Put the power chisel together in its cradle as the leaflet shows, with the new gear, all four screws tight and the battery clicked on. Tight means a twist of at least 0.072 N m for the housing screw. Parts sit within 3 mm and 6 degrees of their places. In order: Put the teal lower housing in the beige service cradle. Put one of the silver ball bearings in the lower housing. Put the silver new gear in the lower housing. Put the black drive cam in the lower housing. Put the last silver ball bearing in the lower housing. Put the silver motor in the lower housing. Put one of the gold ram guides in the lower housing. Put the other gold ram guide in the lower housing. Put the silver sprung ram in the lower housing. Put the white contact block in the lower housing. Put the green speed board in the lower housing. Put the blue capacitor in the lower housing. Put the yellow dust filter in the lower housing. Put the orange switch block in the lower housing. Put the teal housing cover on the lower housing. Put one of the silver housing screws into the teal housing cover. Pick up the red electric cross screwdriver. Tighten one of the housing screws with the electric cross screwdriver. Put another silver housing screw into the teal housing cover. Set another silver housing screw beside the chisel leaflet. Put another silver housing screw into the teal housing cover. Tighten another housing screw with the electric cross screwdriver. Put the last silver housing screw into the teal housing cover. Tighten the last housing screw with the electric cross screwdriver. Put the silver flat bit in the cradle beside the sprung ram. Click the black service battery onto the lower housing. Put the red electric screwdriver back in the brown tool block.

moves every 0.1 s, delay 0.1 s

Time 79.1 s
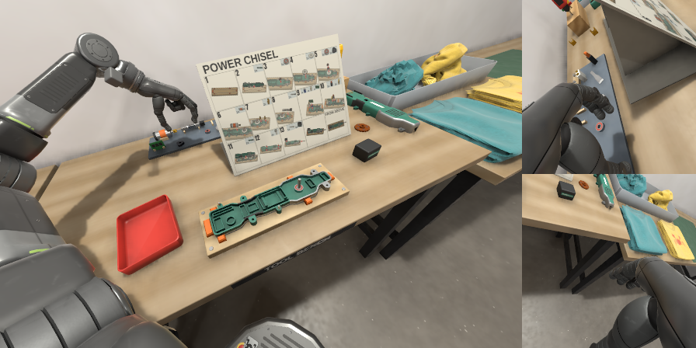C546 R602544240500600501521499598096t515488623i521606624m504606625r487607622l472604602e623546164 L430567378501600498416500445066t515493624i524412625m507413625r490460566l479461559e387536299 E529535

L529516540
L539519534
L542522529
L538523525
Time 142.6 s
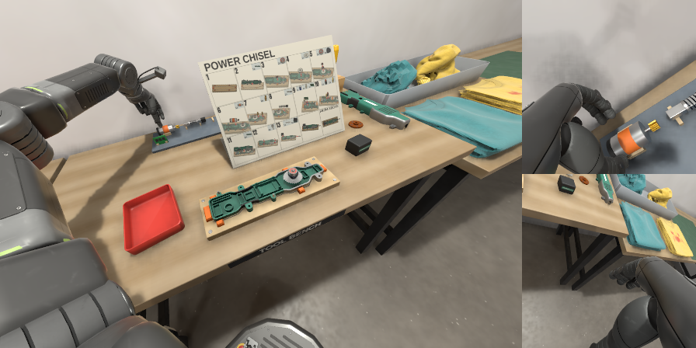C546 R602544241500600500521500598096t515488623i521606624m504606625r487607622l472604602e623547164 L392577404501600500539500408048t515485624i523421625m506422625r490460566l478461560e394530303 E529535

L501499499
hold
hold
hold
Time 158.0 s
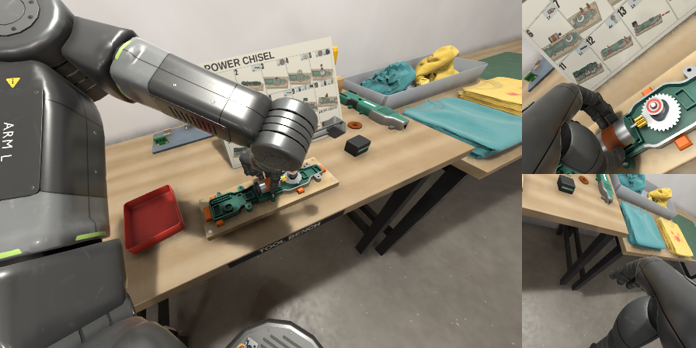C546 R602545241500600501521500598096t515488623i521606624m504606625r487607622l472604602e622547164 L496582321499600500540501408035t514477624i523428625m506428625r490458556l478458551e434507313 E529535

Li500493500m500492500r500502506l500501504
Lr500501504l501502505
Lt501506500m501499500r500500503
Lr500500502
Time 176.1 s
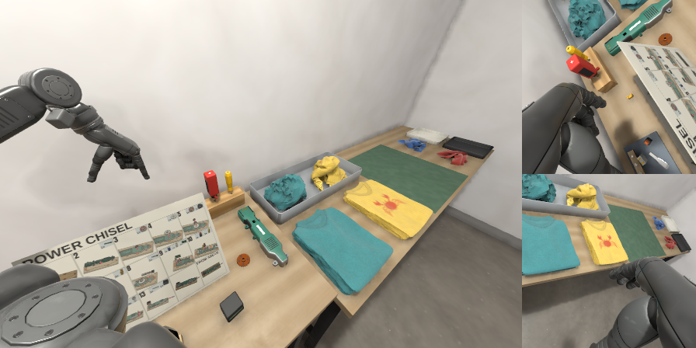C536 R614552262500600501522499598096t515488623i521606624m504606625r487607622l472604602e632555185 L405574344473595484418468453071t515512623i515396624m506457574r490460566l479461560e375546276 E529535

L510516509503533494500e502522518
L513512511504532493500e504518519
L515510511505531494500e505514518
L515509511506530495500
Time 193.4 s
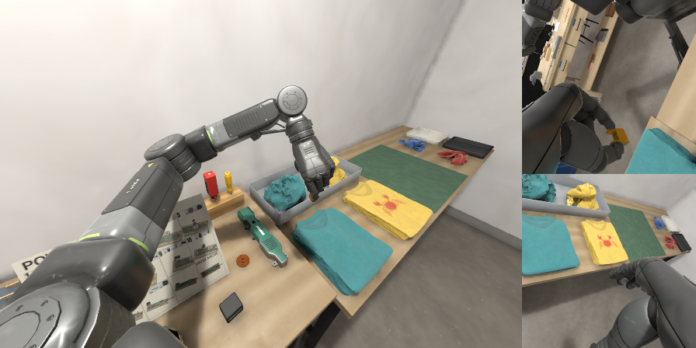C536 R614553262500600501522499598096t515488623i521606624m504606625r487607622l472604602e631555184 L532577336531595509483497598008t516469624i516437625m507455563r490457556l478459551e447555338 E529535

L498499499
hold
L497499499
hold
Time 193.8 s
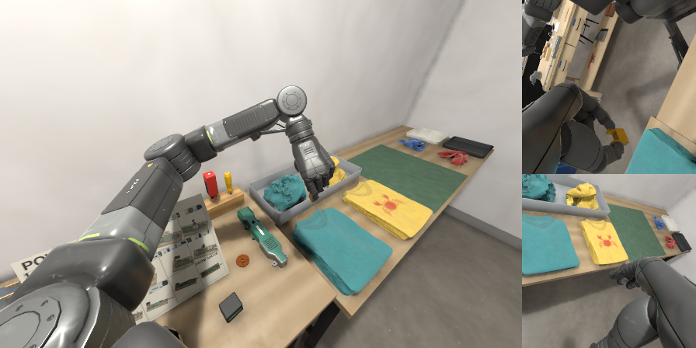C536 R614553262500600501522499598096t515488623i521606624m504606625r487607622l472604602e631555184 L532577336531595509483497598008t516469624i516437625m507455563r490457556l478459551e447555338 E529535

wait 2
Rm500499500
Ri498500500m500485500r500492501l500499501
Ri496500500m500453485r500462496l502480507
Ri495500500m501445465r502437471l505448498
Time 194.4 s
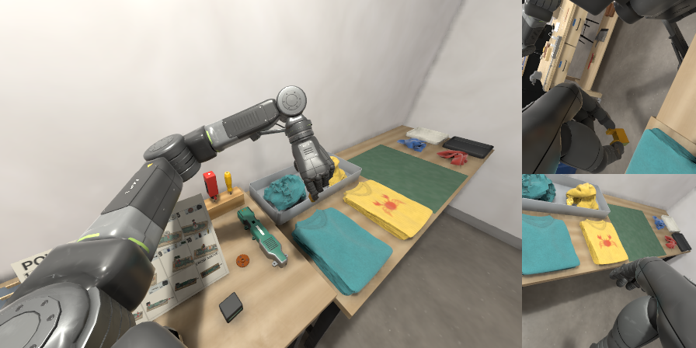C536 R614553262500600501522499598092t515488623i519606624m504585623r487592623l472599605e631555184 L532577336531595509483497598008t516469624i516437625m507455563r490457556l478459551e447555338 E529535

Rm502459453r502447450l507438471
Ri498500500m502483465r502475452l505460452
Rr501496474l502487464
Rl500500483
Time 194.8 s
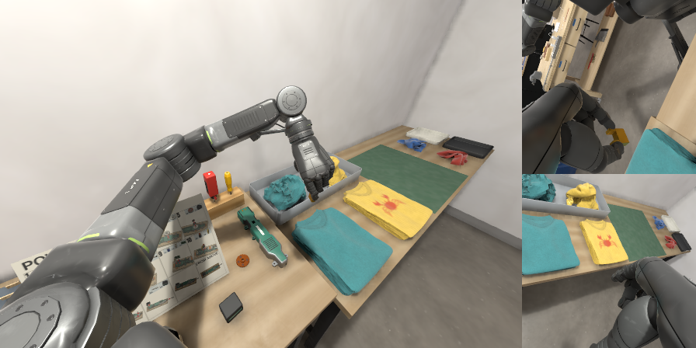C536 R614553262500600501522499598071t515488623i515605624m506544575r490540568l478538564e631555184 L532577336531595509483497598008t516469624i516437625m507455563r490457556l478459551e447555338 E529535

Rr500500498
Rm500500499r500500498l500501497 B500500501
B500500504
B500500509
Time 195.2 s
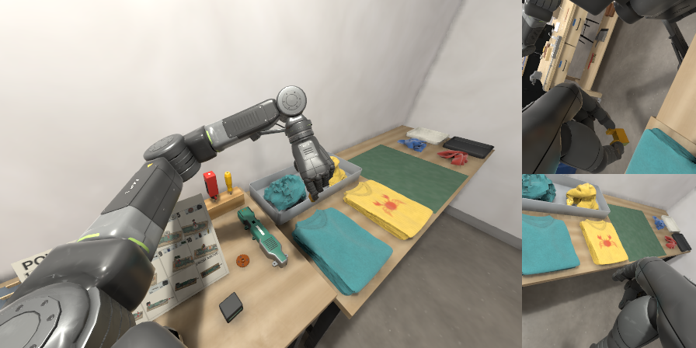C536 R614553262500600501522499598072t515488623i515606624m506543574r490540566l478539560e631555184 L532577336531595509483497598008t516469624i516437625m507455563r490457556l478459551e447555338 E529535

B500500513
Rl501500500 B500501518
B501501522
B501501527
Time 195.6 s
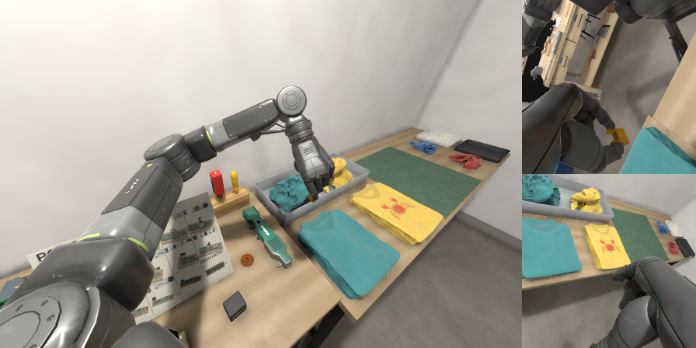C536 R614553262499600501522499598072t515488623i515606624m506543574r490540566l479539560e631555185 L532577336531595509483497598008t516469624i516437625m507455563r490457556l478459551e447555339 E529535

B500501532
B500501536
B501501540
B501501543
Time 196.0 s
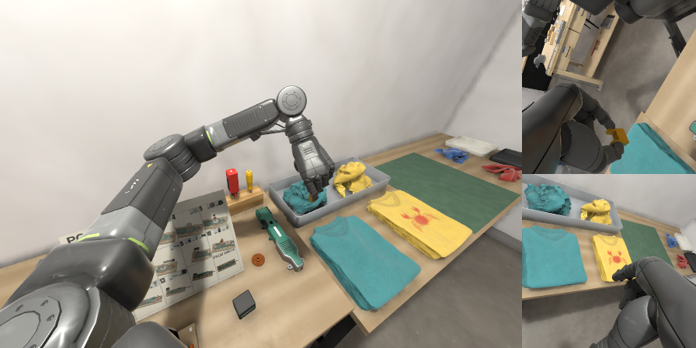C536 R614553262500600501522499598072t515488623i515606624m506543574r490540566l479539560e631555185 L532577336531595509483497598008t516469624i516437625m507455563r490457556l478459551e447555339 E529535

B500501548
B500501552
B501501557
B501502559
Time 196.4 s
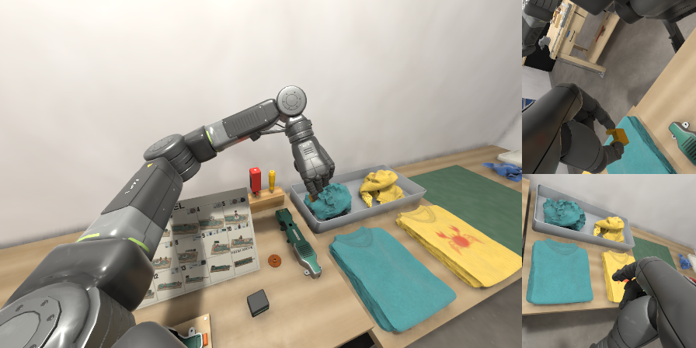C536 R614553262500600501522499598072t515488623i515606624m506543574r490540566l479539560e631555185 L532577336531595509483497598008t516469624i516437625m507455563r490457556l478459551e447555339 E529535

B501502561
B501502565
B501502569
B501502572
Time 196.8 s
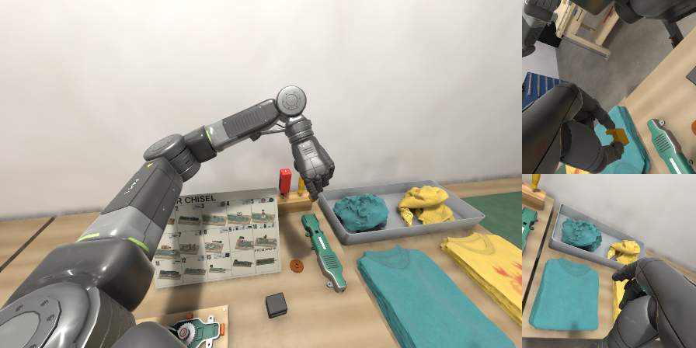C536 R614553262499600501522499598072t515488623i515606624m506543574r490540566l479539560e631555184 L532577336531595509483497598008t516469624i516437625m507455563r490457556l478459551e447555338 E529535

Lt500488496 B501502574
B501502577
B501502580
B501502581
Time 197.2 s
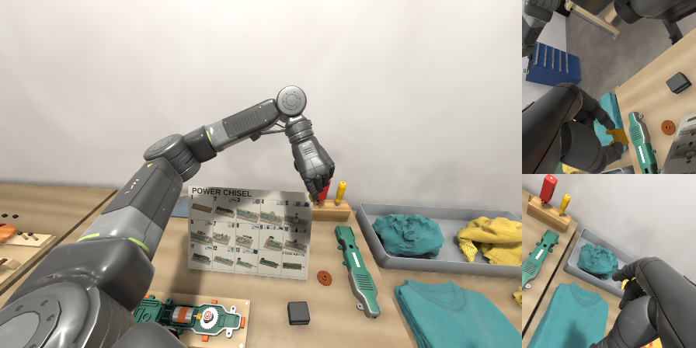C536 R614553262499600501522499598072t515488623i515606624m506543574r490540566l479539560e631555184 L532577336531595509483497598008t515469624i516437625m507455563r490457556l478459551e447555338 E529535

B501502584
B501502584
B501502586
B501502587
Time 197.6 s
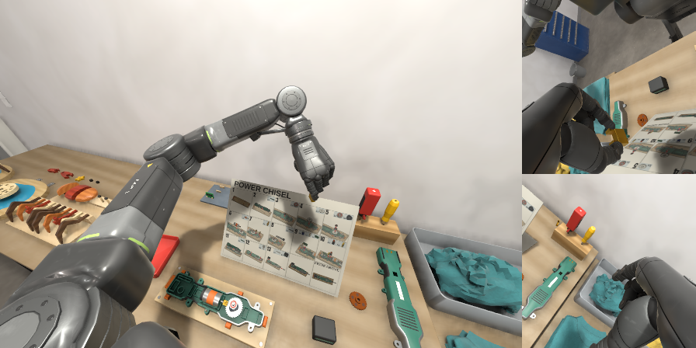C536 R614553262499600501522499598072t515488623i515606624m506543574r490540566l479539560e631555184 L532577336531595508483497598007t515469624i516437625m507455563r490457556l478459551e447555338 E529535

B501503588
B501503589
B501502590
B501502590
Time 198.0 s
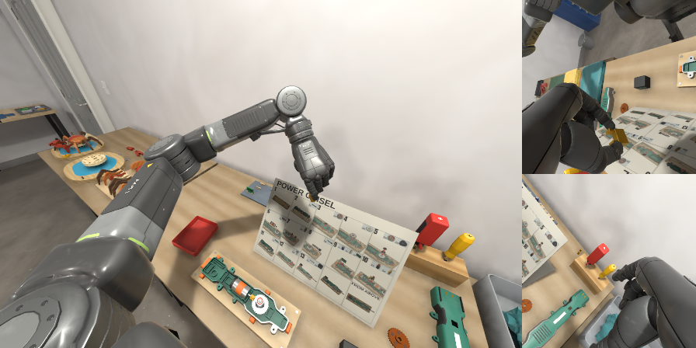C536 R614553262500600501522500598072t515488623i515606624m506543574r490540566l479539560e631555184 L532577336531595508483497598007t515469624i516437625m507455563r490457556l478459551e447555338 E529535

B501503589
B501503589
B501502588
B501502588
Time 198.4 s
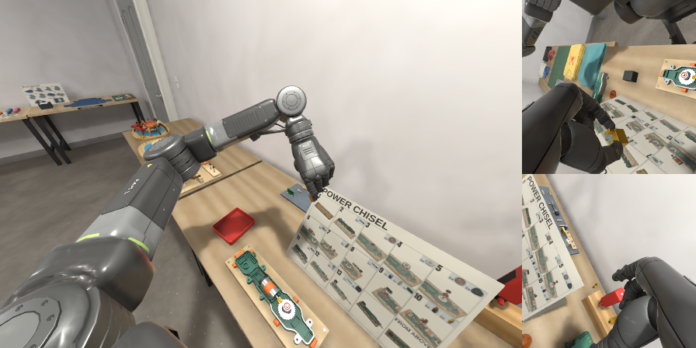C536 R614553262499600501522499598072t515488623i515606624m506543574r490540566l479539560e631555184 L532577336531595508483497598007t515469624i516437625m507455563r490457556l478459551e447555338 E529535

B501502586
B501502585
B501502583
B501502581
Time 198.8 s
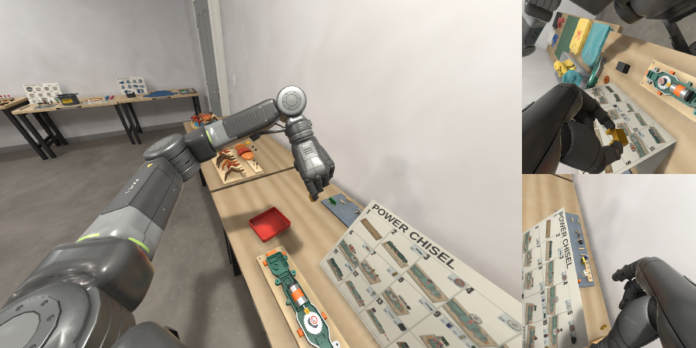C536 R614553262499600501522499598072t515488623i515606624m506543574r490540566l479539560e631555184 L532577336531595509483497598007t515469624i516437625m507455563r490457556l478459551e447555338 E529535

B501502579
B501502577
B501502575
Lt502488497 B501502571
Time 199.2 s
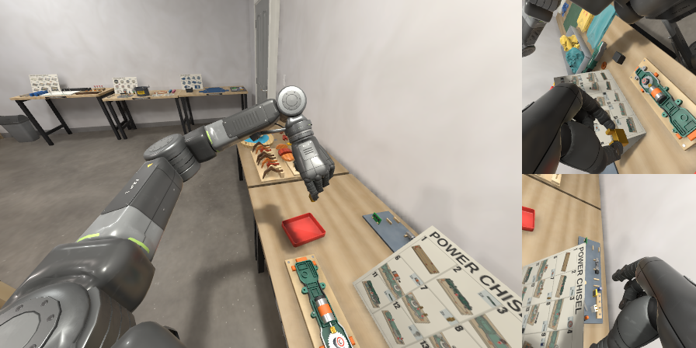C536 R614553262499600501522500598072t515488623i515606624m506543574r490540566l479539560e631555184 L532577336531595508483497598007t515468624i516437625m507455563r490457556l478459551e447555338 E529535

B501502570
B501502567
B501502563
B501502559
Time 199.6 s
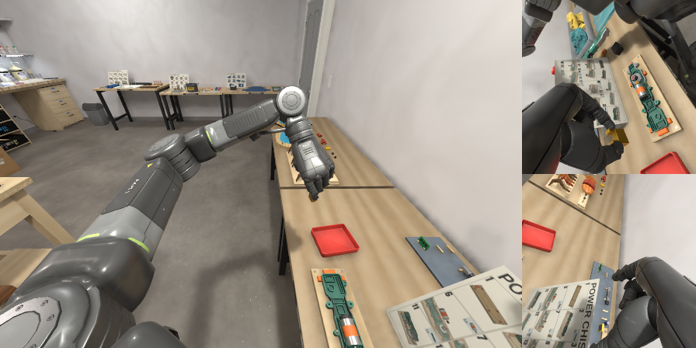C536 R614553262500600501522499598072t515488623i515606624m506543574r490540566l479539560e630555181 L532577336531595508483497598007t516468624i516437625m507455563r490457556l478459551e449555339 E529535

B501501556
B501501553
B500501549
B500501546
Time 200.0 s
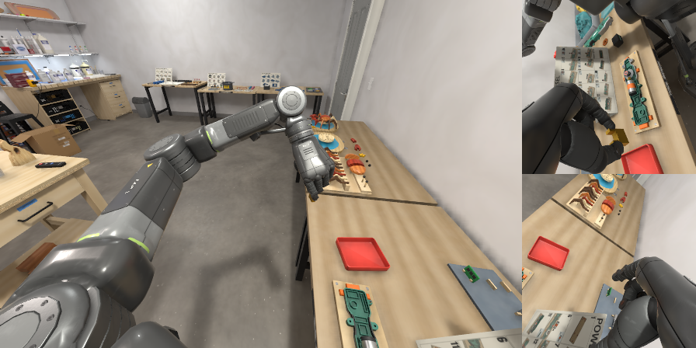C536 R614553262499600501522500598072t515488623i515606624m506543574r490540566l479539560e631555184 L532577336531595508483497598007t516468624i516437625m507455563r490457556l478459551e447555338 E529535

B501501541
B501501537
B500501532
B500501528
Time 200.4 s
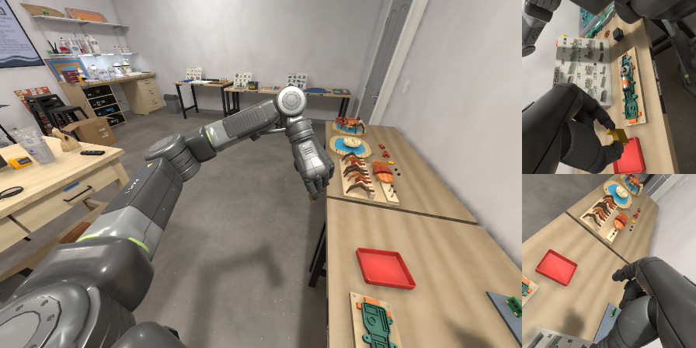C536 R614553262500600501522499598072t515488623i515606624m506543574r490540566l479539560e630555183 L532577336531595508483497598007t516468624i516437625m507455563r490457556l478459551e448555339 E529535

B501501523
B501501518
B500500515
B500500511
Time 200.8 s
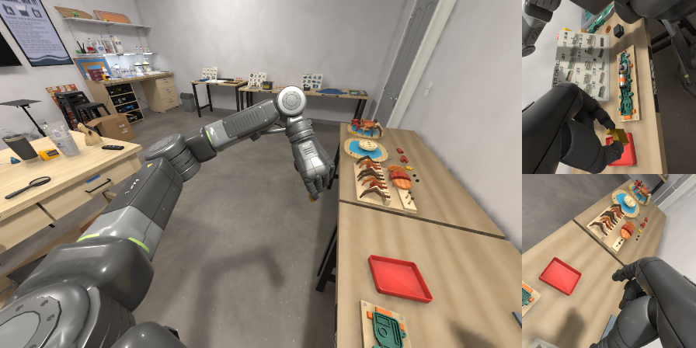C536 R614553262500600501522499598072t515488623i515606624m506543574r490540566l479539560e631555184 L532577336531595508483497598007t516468624i516437625m507455563r490457556l478459551e447555338 E529535

hold
hold
hold
B500500497
B500499489
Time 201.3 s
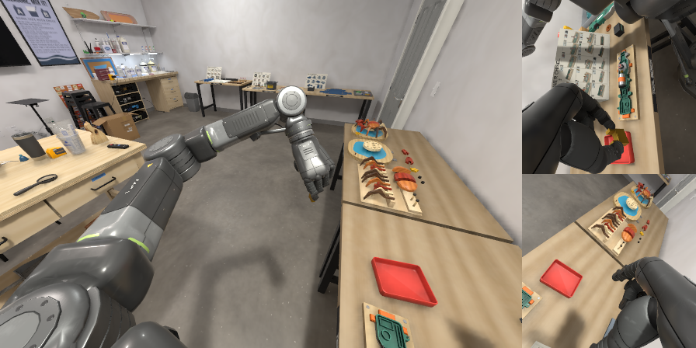C536 R614553262500600501522499598072t515488623i515606624m506543574r490540566l479539560e631555184 L532577336531595509483497598007t516468624i516437625m507455563r490457556l478459551e447555339 E529535

B500497477
B500496464
B500495453
B500494443
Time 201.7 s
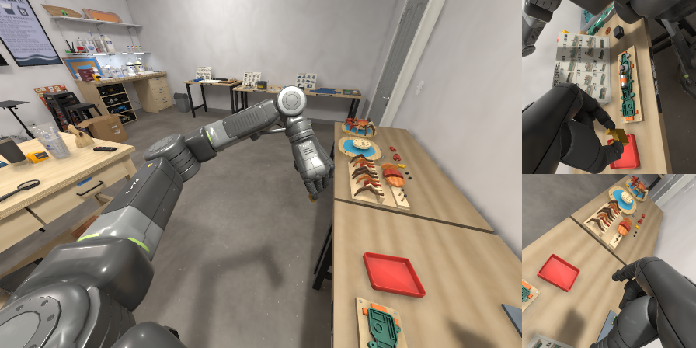C536 R614553262500600501522500598072t515488623i515606624m506543574r490540566l479539560e631555184 L532577336531595508483497598007t516468624i516437625m507455563r490457556l478459551e447555338 E529535

B500493435
B500493428
B499492424
B499492422
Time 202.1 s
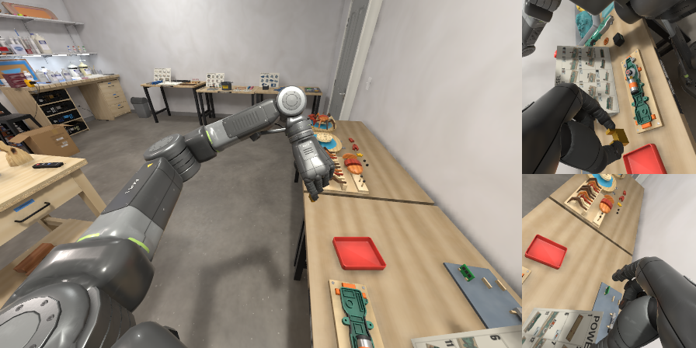C536 R614553262500600501522499598072t515488623i515606624m506543574r490540566l479539560e630555180 L532577336531595508483497598007t516468624i516437625m507455563r490457556l478459551e450555340 E529535

B500492423
B500492425
B500493428
B500493434
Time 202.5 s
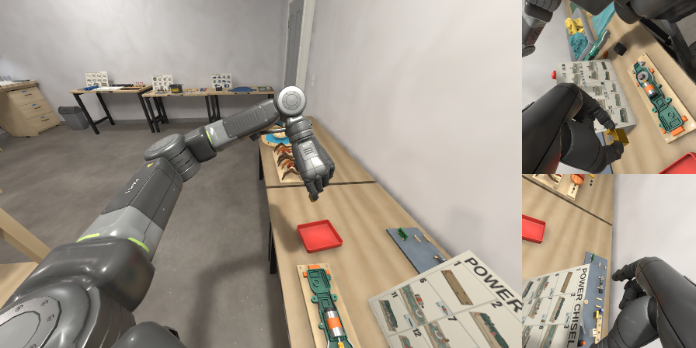C536 R614553262499600501522499598072t515488623i515606624m506543574r490540566l479539560e631555184 L532577336531595508483497598007t516468624i516437625m507455563r490457556l478459551e447555338 E529535

B500494443
B500495454
B500497464
B500498476
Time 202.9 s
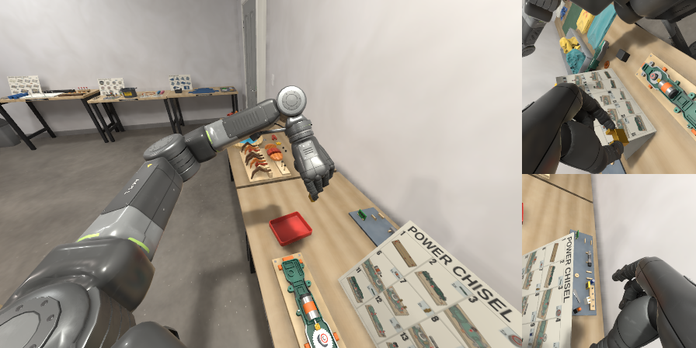C536 R614553262499600501522499598072t515488623i515606624m506543574r490540566l479539560e630555183 L532577336531595509483497598007t516468624i516437625m507455563r490457556l478459551e448555339 E529535

B500499489
hold
hold
hold
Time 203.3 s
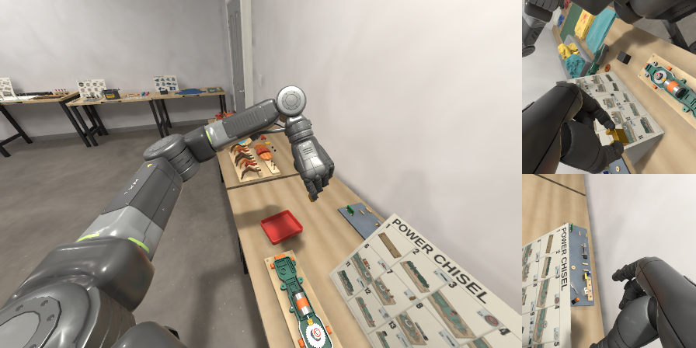C536 R614553262500600501522499598072t515488623i515606624m506543574r490540566l479539560e631555185 L532577336531595509483497598007t516468624i516437625m507455563r490457556l478459551e447555338 E529535

hold
hold
E489501
E465503
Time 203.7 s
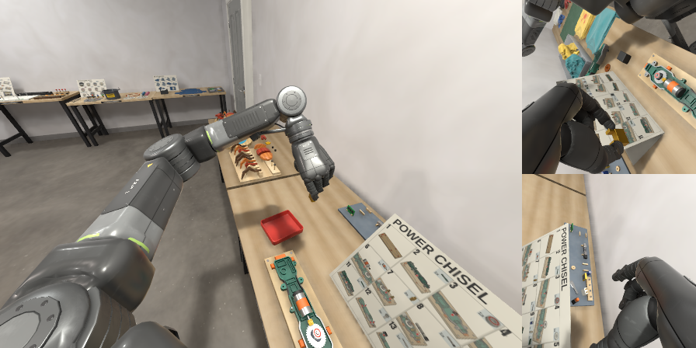C536 R614553263499600501521499598072t515488623i515606624m506543574r490540566l479539560e631555186 L531577336531595509482497598007t516468624i516437625m507455563r490457556l478459551e446555338 E528535

E432505
E399506
E372508
L498499499 E355509
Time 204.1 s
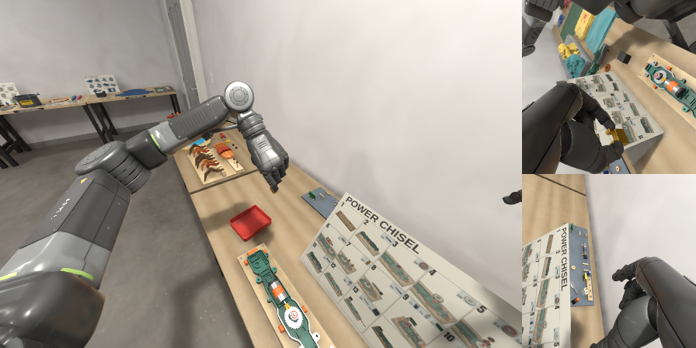C537 R593553301499600500485499599072t515488623i515606624m506543574r490540566l479539560e637555234 L490576340526595519448497586007t516468624i516437625m507455563r490457556l478459551e410554312 E507537

E348510
E352510
E369509
E394507
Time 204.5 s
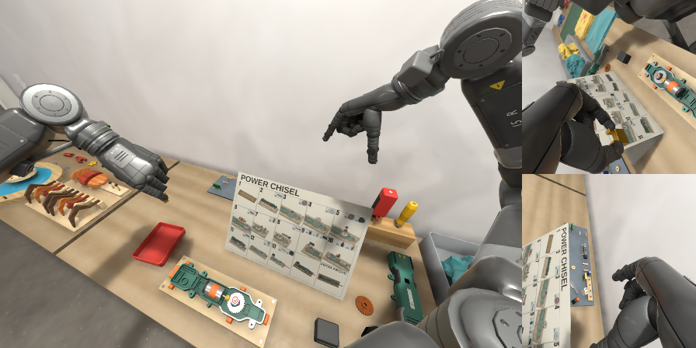C540 R532552342499600500430499571072t515488623i515606624m506543574r490540566l479539560e606554314 L425575313510595531408497539007t516468624i516437625m507455563r490457556l478459551e377553242 E471539

E428504
hold
hold
hold
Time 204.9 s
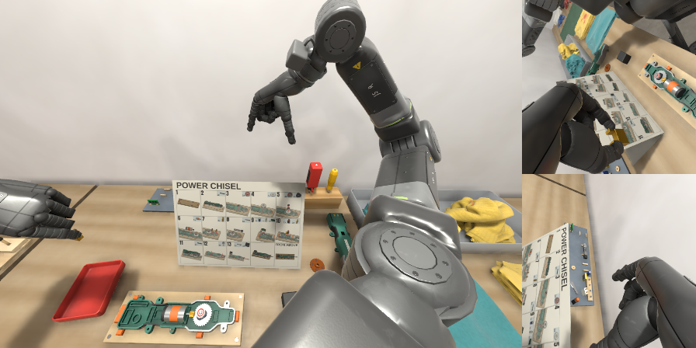C540 R502551346499600500415499552072t515488623i515606624m506543574r490540566l479539560e582554338 L406575292502595532401497515007t516468624i516437625m507455563r490457556l478459551e377553212 E457540

hold
hold
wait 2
R504505507502503499500t500505501i500495501
R509514517503507497500t500511502i500490502
